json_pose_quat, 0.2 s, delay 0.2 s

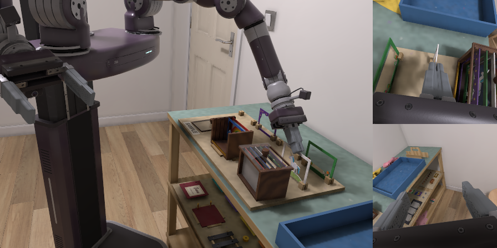R 289 -434 354, 90 -23 -38, -26 -97 -1, 94. L 643 84 117, 50 -51 -70, -71 -70 0, 1. Base. Camera 668 -784 543, -37 83 -41, 91 42 4
{"right": {"position": [0.289, -0.434, 0.354], "rotation": [0.067, 0.822, -0.112, 0.554], "gripper": 0.094}, "left": {"position": [0.643, 0.084, 0.117], "rotation": [0.150, 0.851, -0.356, 0.355], "gripper": 0.001}, "base": [0.000, 0.000, 0.000]}

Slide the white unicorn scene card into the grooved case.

{"right": {"position": [0.288, -0.434, 0.354]}, "left": {"position": [0.601, 0.099, 0.185], "rotation": [0.149, 0.851, -0.356, 0.356], "gripper": 0.000}, "base": [0.000, 0.000, -0.001]}
